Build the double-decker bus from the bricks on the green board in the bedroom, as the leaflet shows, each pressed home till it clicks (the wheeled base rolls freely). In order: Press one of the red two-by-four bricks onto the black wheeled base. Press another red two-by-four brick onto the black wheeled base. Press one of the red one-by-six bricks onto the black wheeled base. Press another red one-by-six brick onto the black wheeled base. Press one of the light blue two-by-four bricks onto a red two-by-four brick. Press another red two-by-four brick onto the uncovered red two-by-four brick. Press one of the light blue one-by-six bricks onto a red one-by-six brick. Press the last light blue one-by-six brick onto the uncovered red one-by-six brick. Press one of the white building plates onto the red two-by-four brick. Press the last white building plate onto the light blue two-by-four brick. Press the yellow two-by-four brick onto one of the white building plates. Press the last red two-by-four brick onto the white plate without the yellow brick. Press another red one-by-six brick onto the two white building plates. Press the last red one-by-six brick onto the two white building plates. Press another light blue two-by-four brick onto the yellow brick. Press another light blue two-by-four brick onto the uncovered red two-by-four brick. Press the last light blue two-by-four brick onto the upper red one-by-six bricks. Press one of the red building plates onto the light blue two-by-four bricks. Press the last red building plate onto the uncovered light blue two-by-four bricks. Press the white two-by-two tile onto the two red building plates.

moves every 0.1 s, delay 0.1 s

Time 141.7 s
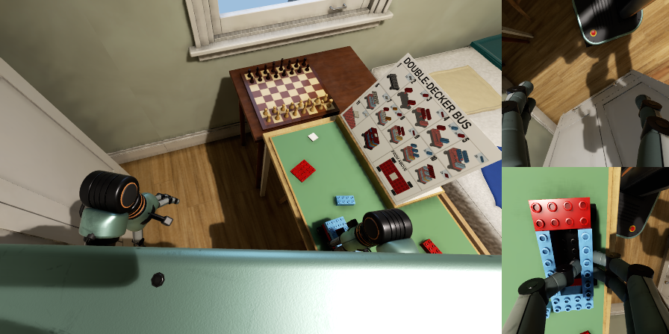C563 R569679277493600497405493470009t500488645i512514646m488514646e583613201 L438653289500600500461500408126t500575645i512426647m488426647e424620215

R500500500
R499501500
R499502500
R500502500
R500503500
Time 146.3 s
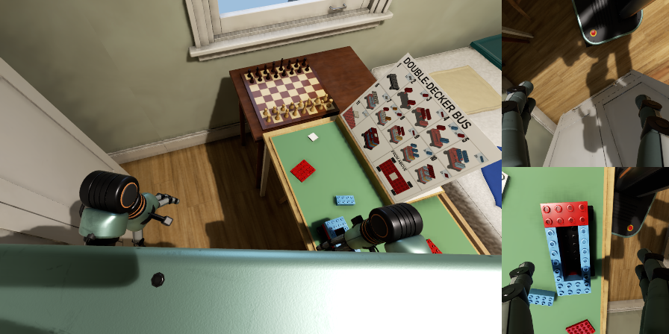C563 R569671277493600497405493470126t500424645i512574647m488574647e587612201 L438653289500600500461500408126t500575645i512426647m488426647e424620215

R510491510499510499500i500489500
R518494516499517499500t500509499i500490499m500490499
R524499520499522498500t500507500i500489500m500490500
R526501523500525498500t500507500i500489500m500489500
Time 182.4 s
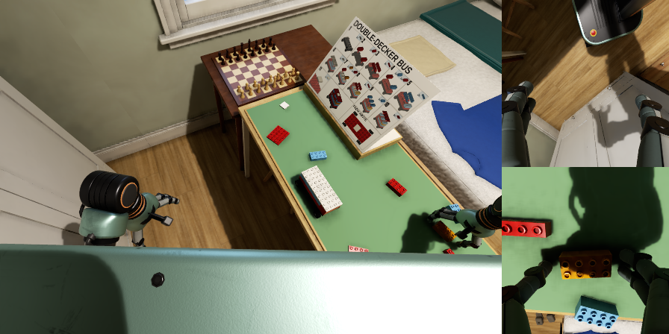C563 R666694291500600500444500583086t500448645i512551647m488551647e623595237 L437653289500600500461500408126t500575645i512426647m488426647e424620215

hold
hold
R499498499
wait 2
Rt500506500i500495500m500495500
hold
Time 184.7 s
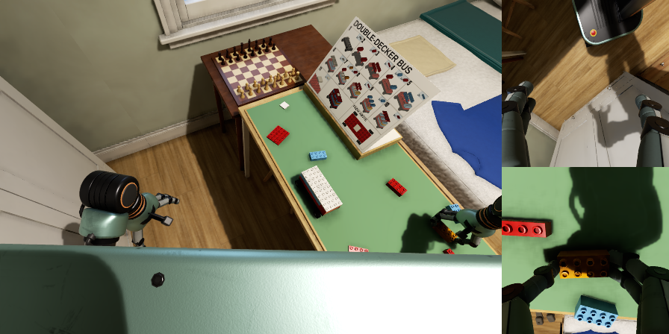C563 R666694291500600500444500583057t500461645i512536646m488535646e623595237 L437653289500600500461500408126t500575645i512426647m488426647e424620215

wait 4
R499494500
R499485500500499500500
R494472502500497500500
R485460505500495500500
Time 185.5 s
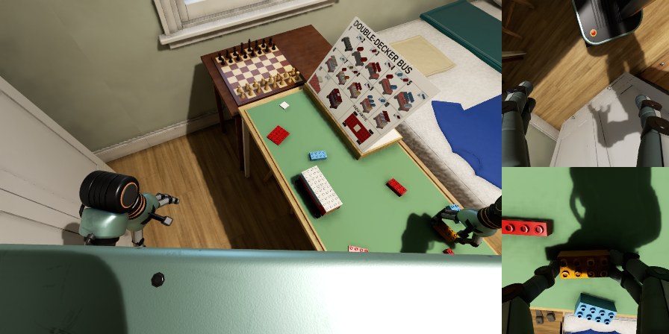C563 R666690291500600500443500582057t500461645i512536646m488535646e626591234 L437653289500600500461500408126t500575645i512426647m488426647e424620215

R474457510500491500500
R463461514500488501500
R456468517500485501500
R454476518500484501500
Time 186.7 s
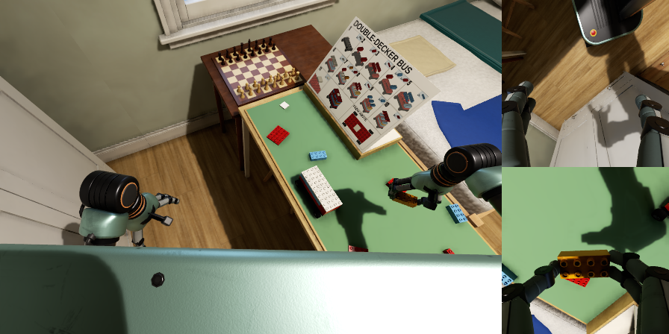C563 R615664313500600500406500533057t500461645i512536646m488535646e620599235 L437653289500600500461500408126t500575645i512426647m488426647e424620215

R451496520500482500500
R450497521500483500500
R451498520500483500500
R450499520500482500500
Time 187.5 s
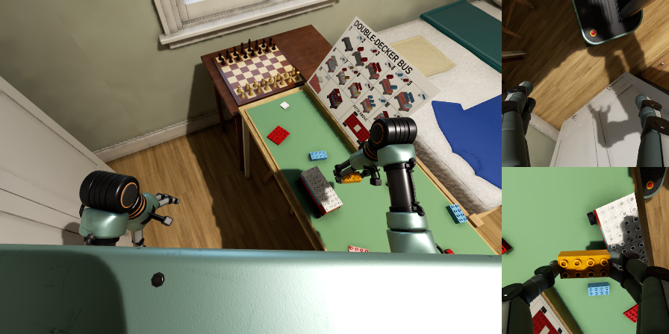C563 R578663329499600500401499487057t500461645i512536646m488535646e580623252 L438653289500600500461500408126t500575645i512426647m488426647e424620214

R454504518500483500500
R459505516501485500500
R469506512501489500500
R480507508501493500500
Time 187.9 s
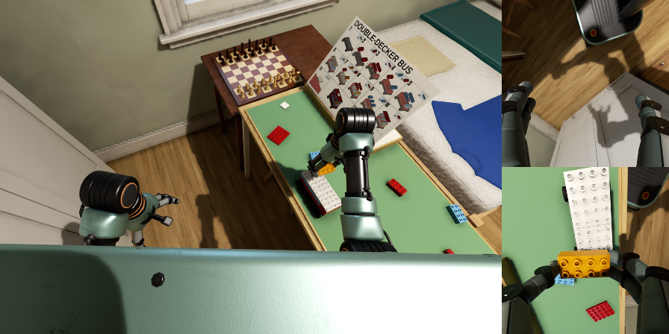C563 R558665338499600500408499462057t500461645i512536646m488535646e556623260 L438653288500600500461500408126t500575645i512426647m488426647e425620214

R490506504500496500500
hold
hold
hold
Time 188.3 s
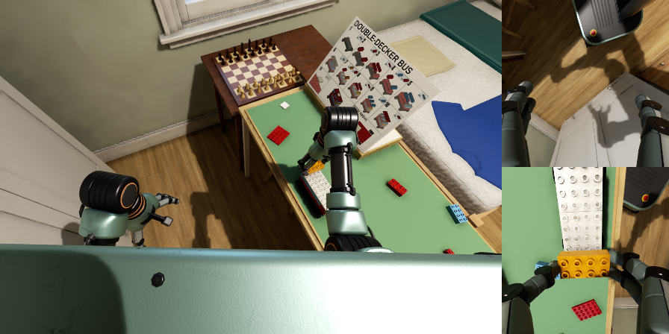C563 R554667340499600499410499457057t500461645i512536646m488535646e553623262 L438653288500600500461500408126t500575645i512426647m488426647e424620214

hold
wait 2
R501500499
hold
hold
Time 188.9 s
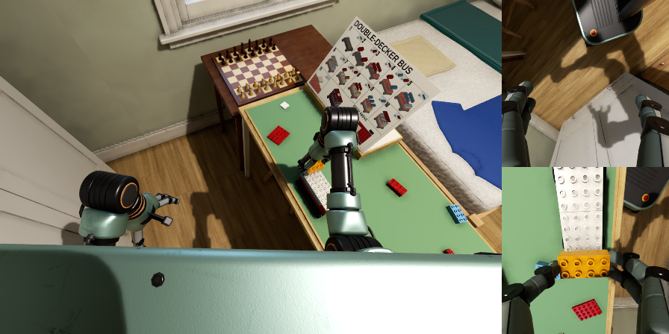C563 R554668340499600500410499457057t500461645i512536646m488535646e553623261 L438653288500600500461500408126t500575645i512426647m488426647e424620214

hold
R501507498500500499500
R501514497500499498500
R501513498
R501507499
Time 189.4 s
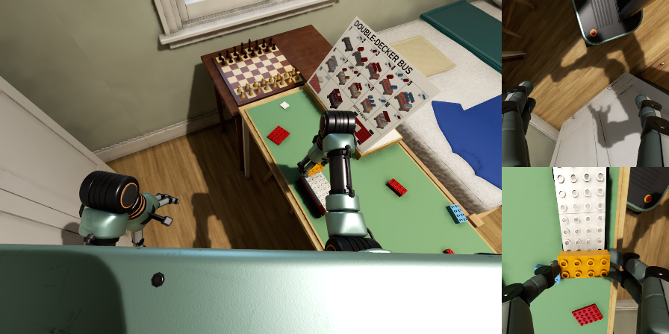C563 R554671339500600499410500456057t500461645i512536646m488535646e553623261 L438653288500600500461500408126t500575645i512426647m488426647e424620214

hold
hold
hold
R500500499
R499501499
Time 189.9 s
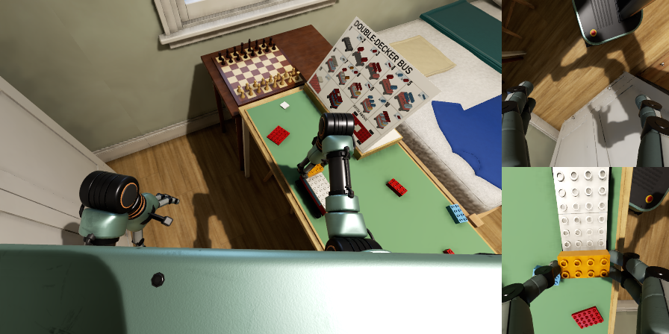C563 R555672339501600499410500456057t500461645i512536646m488535646e553623260 L438653288500600500461500408126t500575645i512426647m488426647e424620214

R499502499
R500502499
R501503499
R501504499
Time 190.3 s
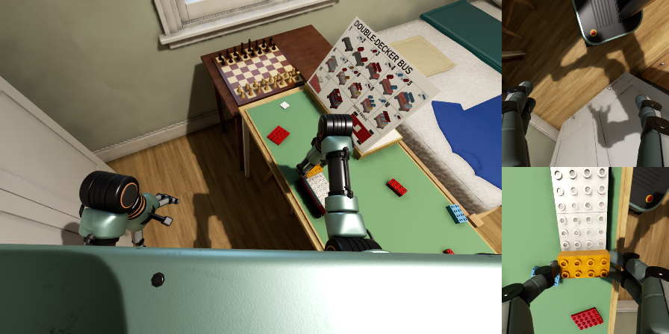C563 R554674339501600499410500456057t500461645i512536646m488535646e553623260 L438653288500600500461500408126t500575645i512426647m488426647e424620214

R500505499
R500508498
R500510498
R501512498
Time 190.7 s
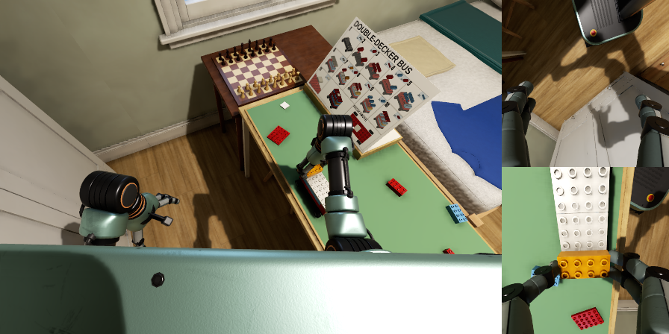C563 R555674340501600500410501456057t500461645i512535646m488535646e553623261 L438653289500600500461500408126t500575645i512426647m488426647e425620215

R501513498
R501513498
R501512497
hold
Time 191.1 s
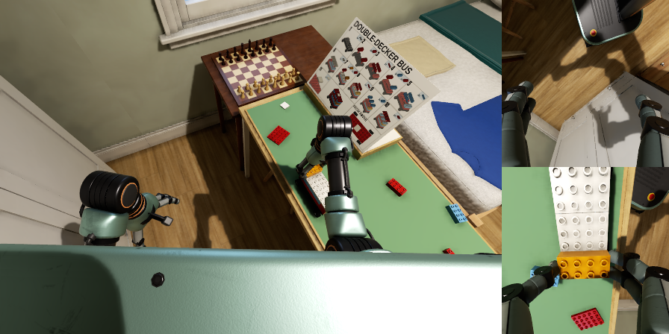C562 R555675341501600501410501457057t500461645i512535646m488535646e553623262 L438653289500600500461500408126t500575645i512426647m488426647e425620215

R501508497
R501505497
R501505497
hold
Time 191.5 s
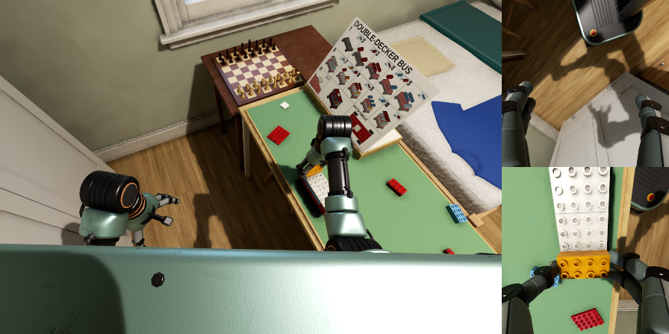C563 R554675340500600500410501456057t500461645i512535646m488535646e553623261 L438653289500600500461500408126t500575645i512426647m488426647e425620215

hold
R501505498
hold
hold
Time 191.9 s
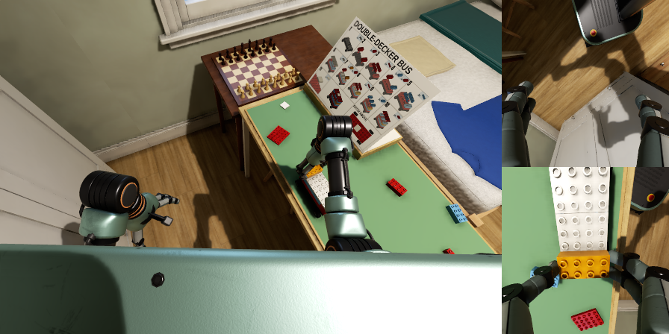C563 R554675340501600500410501456057t500461645i512535646m488535646e553623261 L438653289500600500461500408126t500575645i512426647m488426647e425620215

hold
hold
hold
R501502498t500527494i500480496m500479496
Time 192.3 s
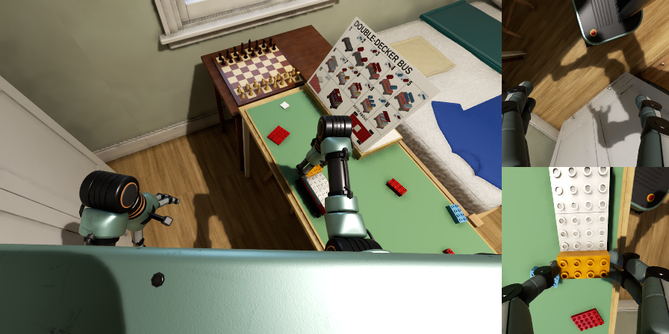C563 R554675340501600500410501456057t500461645i512535646m488535646e553623261 L438653289500600500461500408126t500575645i512426647m488426647e425620215

R501500498t500511499i500492499m500492499
R501500498t500499500i500501500m500501500
R500498498t500498500i500502500m500502500
R500491498t500497500i500502500m500502500
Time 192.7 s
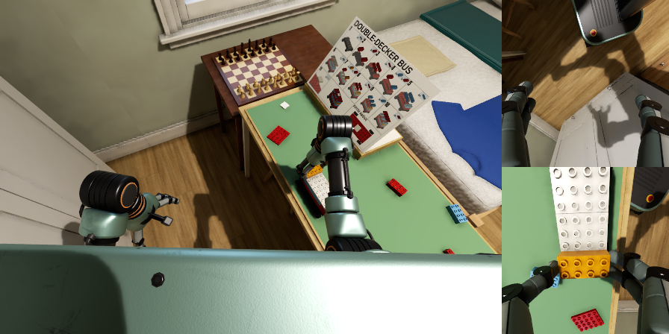C563 R554675339501600499410500456061t500459645i512537646m488537646e553623260 L438653288500600500461500408126t500575645i512426647m488426647e424620214

R502481499500501500500t500497500i500503500m500503500
R513475499501506500500t500489500i500512500m500512500
R526476497500512500500t500490500i500513500m500513500
R538486495500518500500
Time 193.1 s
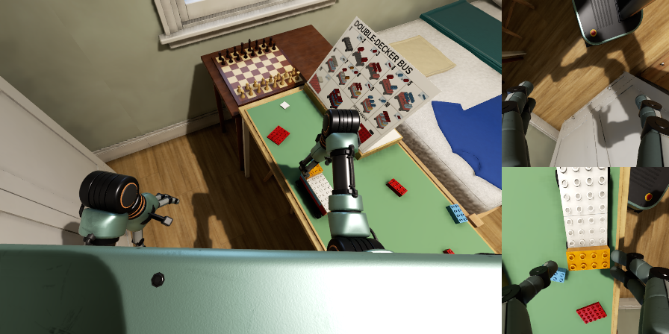C563 R559666339501600500407501464078t500450645i512546646m488546646e557623261 L438653288500600500461500408126t500575645i512426647m488426647e425620214

R546496495500521500500i500505500m500505500
R548504495500522501500
R548506495500522501500t500500501
R548507495500523500500
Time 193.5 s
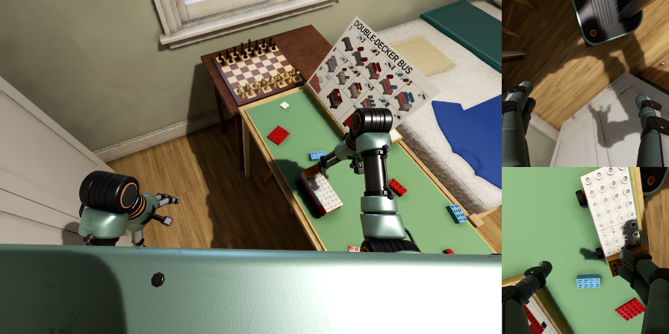C563 R578667337500600500400500494086t500448645i512551646m488550646e576622259 L438653288500600500461500408126t500575645i512426647m488426647e424620214

R546508495500522500500
R548509495501523500500
R547509494501522500500
R547510494500522500500
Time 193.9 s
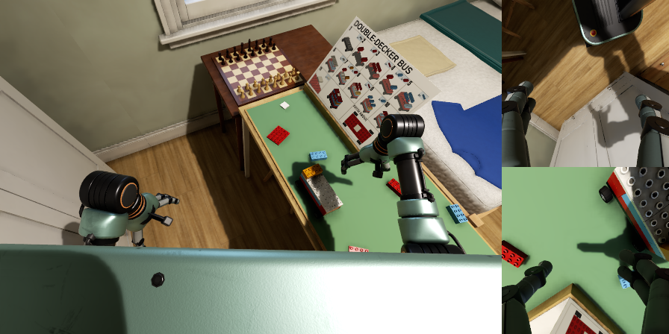C563 R595670335500600500403500522086t500448646i512551646m488550646e589619257 L438653288500600500461500408126t500575645i512426647m488426647e424620214

R546510495500522500500
R546510496501522500500
R546511495501522499500
R546513495500522499500
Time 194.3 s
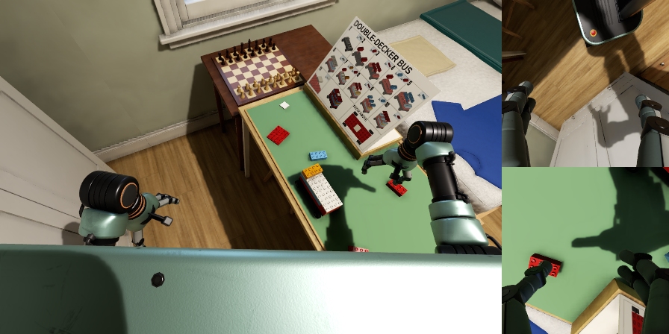C563 R614675334499600500414500552086t500448646i512551646m488550646e601613255 L438653288500600500461500408126t500575645i512426647m488426647e424620214

R545513495500521500500
R541514495500519500500
R534514496501516500500
R523513497501511499500
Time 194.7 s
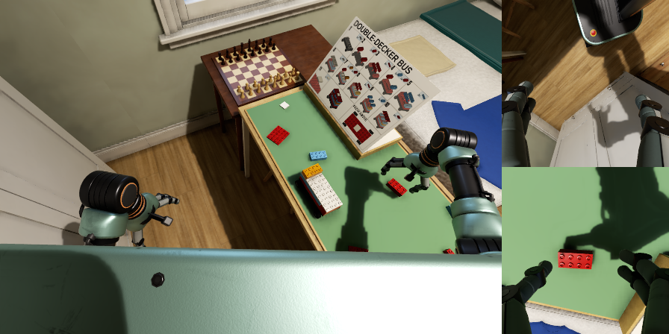C563 R633682332499600500435500576086t500448646i512551646m488550646e608607258 L437653288500600500461500408126t500575645i512426647m488426647e424620214

R513510498500507499500
R504505498
hold
hold
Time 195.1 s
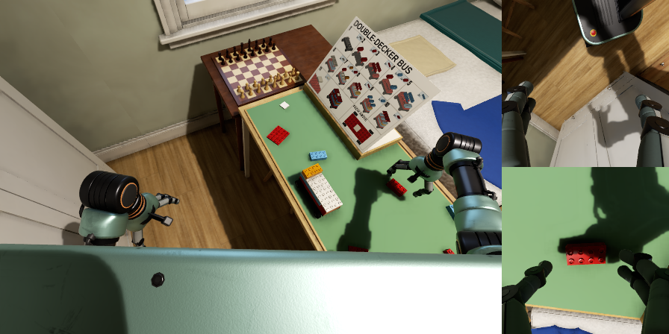C563 R637685331500600500440500580086t500448646i512551646m488550646e608606260 L437653288500600500461500408126t500575645i512426647m488426647e424620214

hold
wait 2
R499499500
hold
hold
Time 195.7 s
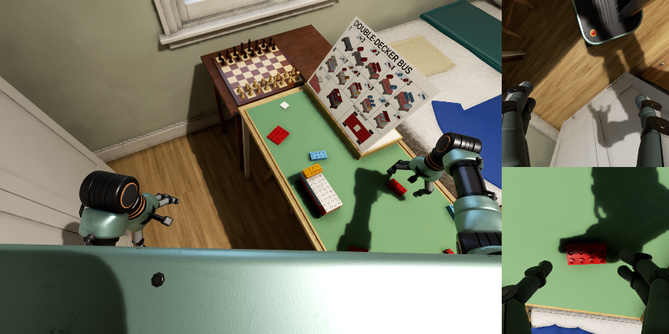C563 R637685331500600500439500580086t500448646i512551646m488550646e608606260 L437653288500600500461500408126t500575645i512426647m488426647e424620214

hold
R498505499
R498512499
R498517499
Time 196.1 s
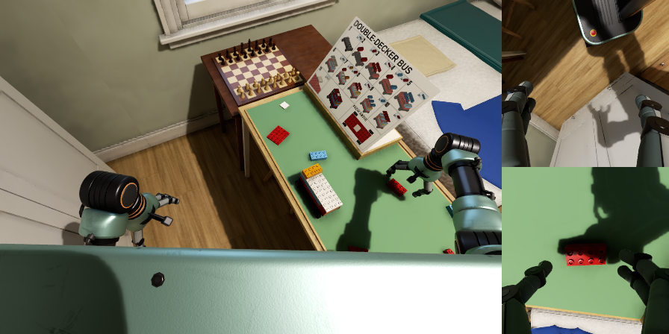C563 R637686331500600500439500580086t500448646i512551646m488550646e608607260 L437653288500600500461500408126t500575645i512426647m488426647e424620215

R499517500
R499513500
R499508499
R500504499
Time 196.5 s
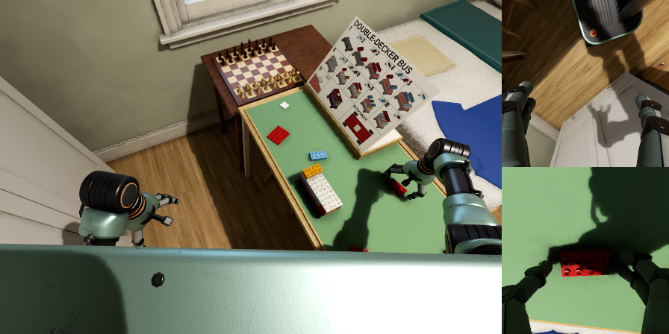C563 R637693331500600500439500580086t500448646i512551646m488550646e605607263 L437653288500600500461500408126t500575645i512426647m488426647e424620214

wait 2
R499499499
Rt500505499i500495500m500495500
Ri500494500m500494500
Rt500505500
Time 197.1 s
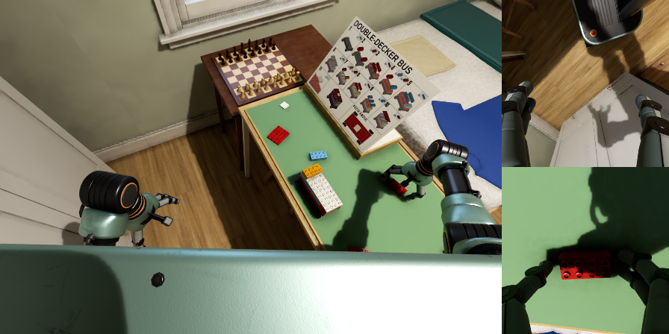C563 R637694331500600500439500579082t500450645i512549646m488549646e604608264 L437653288500600500461500408126t500575645i512426647m488426647e424620214

Ri500494500m500494500
Ri500494500m500494500
Rt500502500i500494500
Rt500503500i500495501m500495501
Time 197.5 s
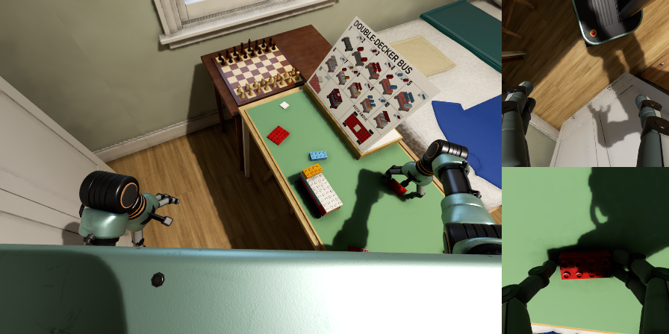C563 R637694331500600500439500580070t500453646i512541646m488541646e604608264 L437653288500600500461500408126t500575645i512426647m488426647e424620214

Rt500504500i500495501m500495501
Rt500505500i500495500m500495500
Rt500505500i500495500m500495500
Rt500505500i500495500m500495500
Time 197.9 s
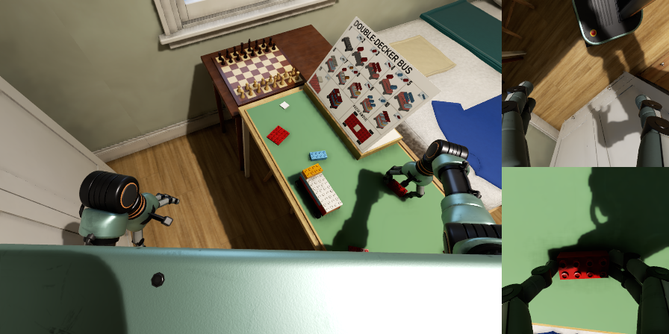C563 R637694331500600500439500580061t500458646i512536647m488536647e604608264 L437653288500600500461500408126t500575645i512426647m488426647e424620214

Rt500501500i500499500m500499500
Rt500513498i500491498m500491498
Rt500525495i500482496m500482496
Rt500534491i500475494m500475494
Ri500476494m500476494
Rt500533490i500474493m500474493
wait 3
R500497499
R499489499
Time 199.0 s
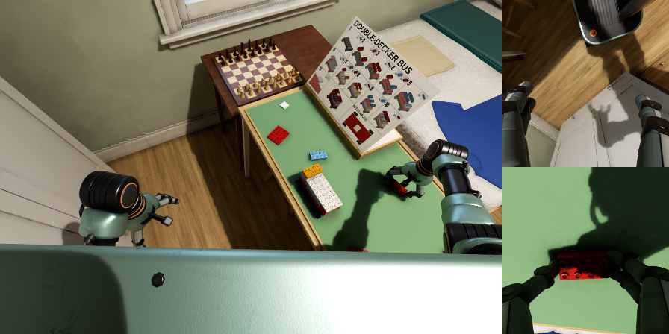C563 R637694331500600500439500579057t500461645i512535646m488535646e604608264 L437653288500600500461500408126t500575645i512426647m488426647e424620214

R498478500
R493463501500496500500
R487454501500492500500
R478452503500487500500
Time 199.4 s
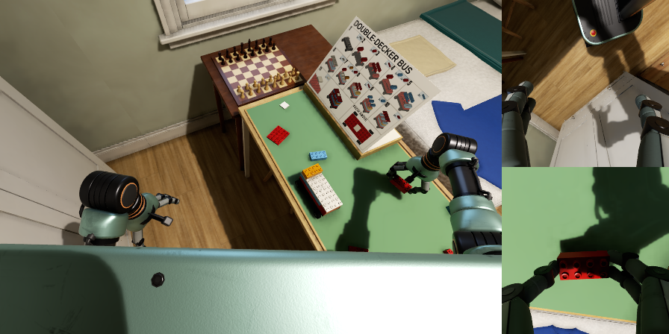C563 R635683332500600500437500577057t500461645i512535646m488535646e607607260 L437653288500600500461500408126t500575645i512426647m488426647e424620214

R470458505500482501500
R464466508500478501500
R461473509500476500500
R460480509500476500500
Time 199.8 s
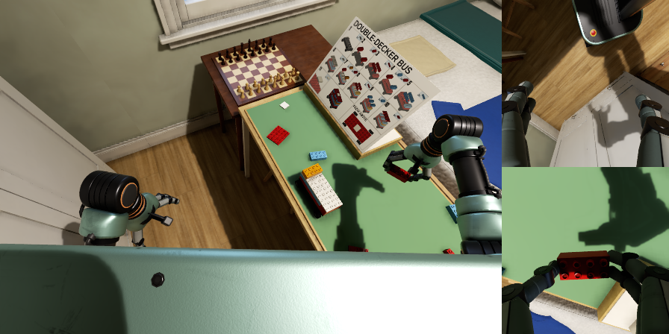C563 R623668335500600500419500558057t500461645i512535646m488535646e609607256 L437653289500600500461500408126t500575645i512426647m488426647e424620215

R459484508500475501500
R459488508499475501500
R458490509499474500500
R457493509500474500500
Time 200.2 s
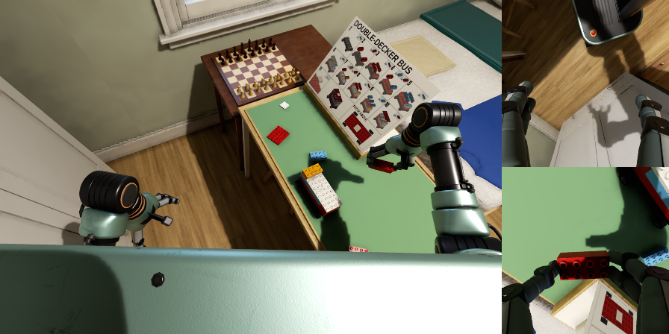C563 R606662339500600500403500526057t500461645i512535646m488535646e602612259 L437653288500600500461500408126t500575645i512426647m488426647e424620215

R458495509500474500500
R458497509500474501500
R457498509500474501500
R457501508500474500500
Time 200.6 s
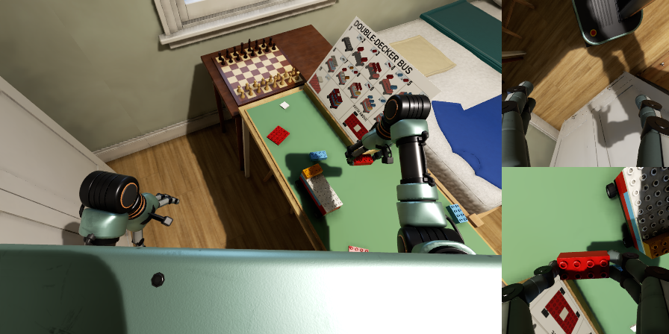C563 R589660343499600500401499489057t500461645i512535646m488535646e588617264 L438653288500600500461500408126t500575645i512426647m488426647e424620214

R459502509500475500500
R463504508500477500500
R468506506500480500500
R478507504501486500500
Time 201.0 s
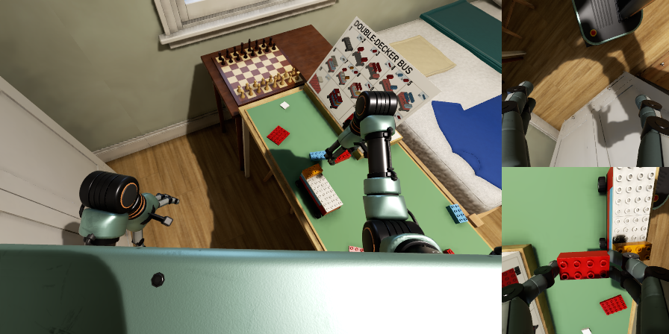C563 R572662347499600499412499453057t500461645i512535646m488535646e570620269 L438653288500600500461500408126t500575645i512426647m488426647e425620214

R488508502501492500500
R495505500
R499501499500499500500
R500499499
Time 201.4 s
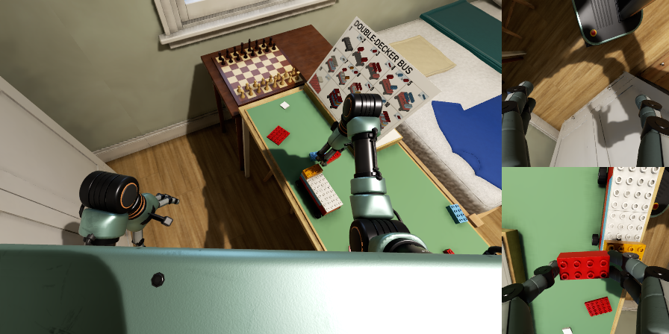C563 R568664347499600500415499447057t500461645i512535646m488535646e566620269 L438653288500600500461500408126t500575645i512426647m488426647e424620214

hold
B499500499
B492504495
B479511487
B464518478
